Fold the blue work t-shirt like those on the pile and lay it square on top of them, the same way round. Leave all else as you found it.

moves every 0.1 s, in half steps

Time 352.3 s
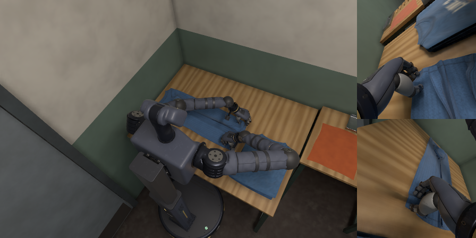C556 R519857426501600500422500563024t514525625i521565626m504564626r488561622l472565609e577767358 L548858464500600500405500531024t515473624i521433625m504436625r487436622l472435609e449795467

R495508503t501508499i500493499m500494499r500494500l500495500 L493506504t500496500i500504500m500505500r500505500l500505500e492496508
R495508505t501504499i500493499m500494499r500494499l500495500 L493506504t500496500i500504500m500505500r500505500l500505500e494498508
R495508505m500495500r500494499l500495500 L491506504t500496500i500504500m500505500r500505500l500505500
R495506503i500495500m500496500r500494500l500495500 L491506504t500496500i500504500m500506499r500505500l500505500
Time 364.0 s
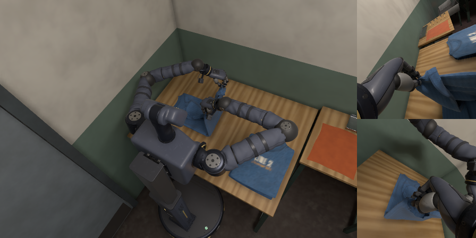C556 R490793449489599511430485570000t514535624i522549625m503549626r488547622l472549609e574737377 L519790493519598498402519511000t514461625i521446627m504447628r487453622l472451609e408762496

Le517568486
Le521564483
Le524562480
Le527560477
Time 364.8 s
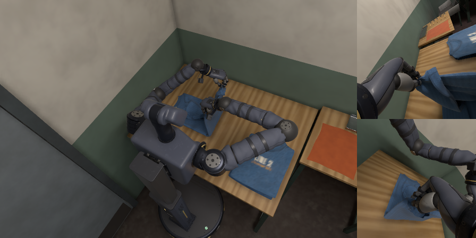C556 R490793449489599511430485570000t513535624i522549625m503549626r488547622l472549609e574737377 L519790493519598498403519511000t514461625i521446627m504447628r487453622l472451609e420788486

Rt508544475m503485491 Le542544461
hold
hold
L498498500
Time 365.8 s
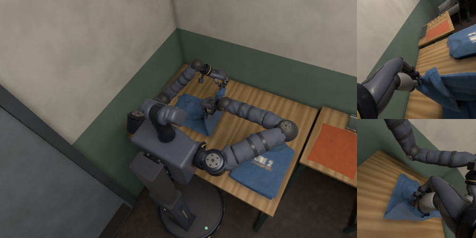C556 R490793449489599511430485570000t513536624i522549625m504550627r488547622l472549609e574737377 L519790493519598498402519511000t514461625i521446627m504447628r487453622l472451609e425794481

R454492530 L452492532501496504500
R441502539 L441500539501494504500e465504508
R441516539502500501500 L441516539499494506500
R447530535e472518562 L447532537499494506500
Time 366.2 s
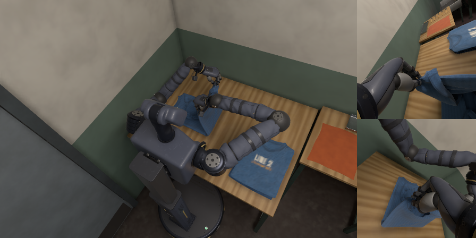C556 R481793455490599511430485570000t513536624i522549625m504550627r488547622l472549609e568737391 L509790499517599499402517508000t514461625i521446627m504447628r487453622l472451609e418795483

R450540532e468524563 L451542534501494506500
R450548532e465532562 L450550532501494506500
R449552535 L447552535499494506500
R451552534502502501500 L447552537499494506500
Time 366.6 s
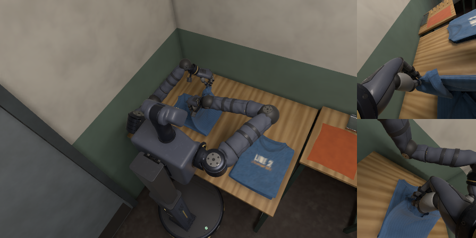C556 R468803463489599512431484570000t513536624i522549625m504550627r488547622l472549609e560743404 L497801507512599500401512503000t514461625i521446627m504447628r487453622l472451609e408799482

R452552532 L449552535501494504500
R454552530 L452554532501494504500
R456552529 L454554531501494504500
R456552529 L454556531501494504500
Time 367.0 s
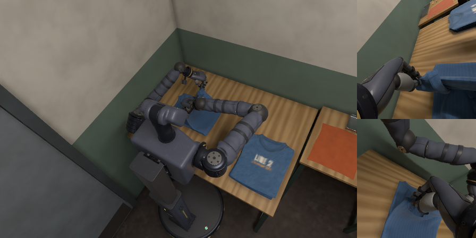C556 R458814470488599513431483571000t513536624i522549625m504550627r488547622l472549609e552754413 L486812515509600500400509499000t514461625i521446627m504447628r487453622l472451609e398802480

R456554529 L454556531499494504500
R457554529 L456556529499494504500
R459552528e455536527 L459554528501494504500
R461550526e455532525 L461554526501494504500
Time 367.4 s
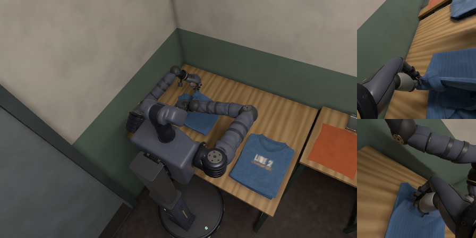C556 R449826477488598513431483570000t513536624i522549625m504550627r488547622l472549609e542764420 L476825521506600500400506494000t514461625i521446627m504447628r487453622l472451609e391804477

R462548523e456536521 L461550526
R464546523e458546514 L461550526501496504500
R465544525e460560505 L465546525501494504500
R468544522e461568499 L466546522
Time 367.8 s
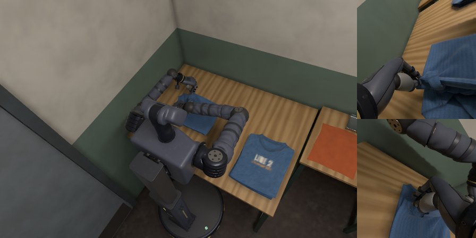C556 R441836482488599513431483570000t513536624i522550625m504550627r488547622l472549609e533773423 L468835527503600501400503491000t514461625i521446627m504447628r487453622l472451609e386806474

R470542520e460564497 L468544522499496502500
R470540520e460558495 L470542520500496502500
R472536519e459554493 L472540519501496504500
R475534516e461550491 L472538519501496504500
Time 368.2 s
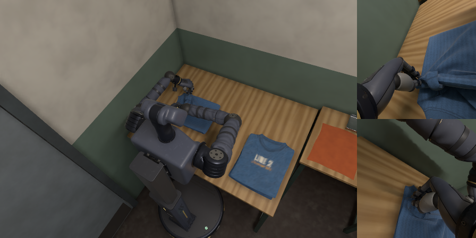C556 R434845486488599513431483570000t513536624i522550625m504550627r488547622l472549609e524785422 L461845531502600500401502488000t514461625i521446627m504447628r487453622l472451609e384807473

R477534516e463544490 L475534516500496502500
R479532515e463542490 L477532514500496502500
R480526513e465538490 L480528513500496502500
R489516507500500500500e479524491 L488518509
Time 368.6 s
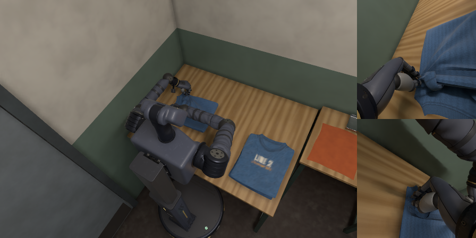C556 R430852489488598513431483570000t513536624i522550625m504550627r488547622l472549609e516794420 L456852534500600500401500485000t514461625i521446627m504447628r487453622l472451609e383808472

hold
R500500500
hold
hold
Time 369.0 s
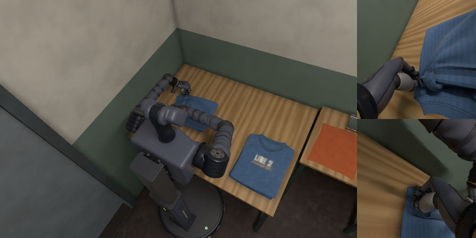C556 R429852489488599513431483570000t513536624i522550625m504550627r488547622l472549609e515795420 L456852535500600500401500485000t514461625i521446627m504447628r487453622l472451609e383808472

hold
hold
L502500500
hold
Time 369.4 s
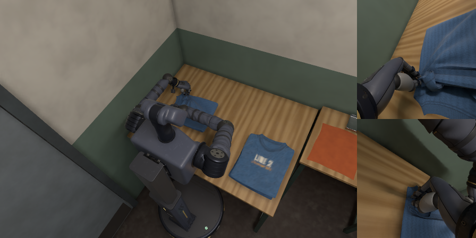C556 R429852489488599513431483570000t513536624i522550625m504550627r488547622l472549609e515795420 L456852534500600500401500485000t514461625i521446627m504447628r487453622l472451609e383808472

hold
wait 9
R499498502t507541479i496477488m502487492r500501500l500501500 L497500503t507458476i498526488m502516491r500499500l500499500
R495496503t504524490i498493496m501498496r499508501l499506501e493510496 L495498503t504476489i499512495m501505495r500492500l497492501
R491496504502500501500t502500499i499509500m501511499r500514501l499514501e490516492 L493496506t502501498i500495498m501488499r499484500l499485501
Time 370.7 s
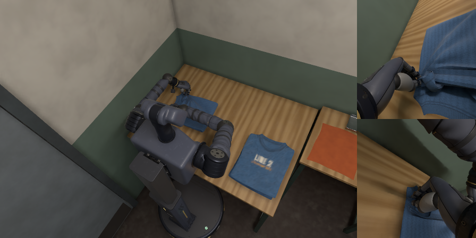C556 R429852490488598513431483570000t513537624i522551626m502551626r487549622l472551609e515796420 L455852535500600500401500485000t513461625i521446627m502447628r487451622l472449609e383807472

R491498504503500503500t502490500i499512499m501514499r500515500l500521500e489518490 L491498506499500502500t502513500i500487500m502486498r500483500l500484500
R491498506505500505500t502487501i500515499m501515499l501515499 L489498507499500506500t501515500i500485499m501488498
R493498506508500506500t502487501i500513499m501509499r500508499l501507499 L491498506500500508500i500490499r501493500l501493499
R493496506508500508500t500496501i500506500m501503500 L493498506498500509500t500504500i500497499m500498500l501496500
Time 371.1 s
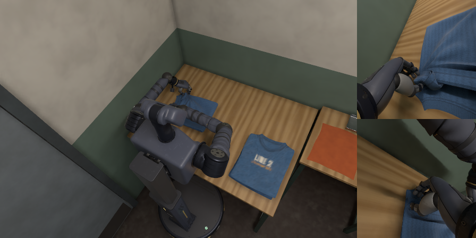C556 R426851491485597516432478570027t515526624i521568625m504568625r487565622l472570609e513799418 L453852536497600500401497485027t515474624i521432625m504432625r487434622l472433609e383806473

R493496504509500510500i500500501 L491498506498500509500i500501500m500501500
R489498507511500510500t500502500i500498501 L490498509498500511500t500499500m500501500
R485500508511500510500 L486498511498500511500
R482498510511500510500 L482498512498500511500
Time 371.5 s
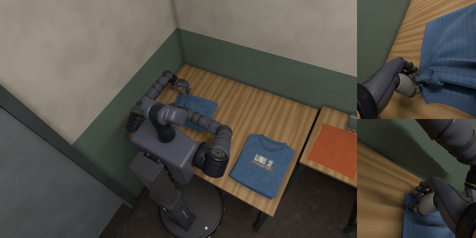C556 R424851493478595523434468568027t515526624i521568626m504568625r487568621l472570609e512802416 L451851538489599498402489485027t515474624i521432625m504432625r488432622l472430610e385804476

R480498513511500512500 L480498513498500511500
R480498513513500511500 L481498515498500511500
R482498512511500510500 L481498515498500511500
R483498508511500510500 L482496512498500511500
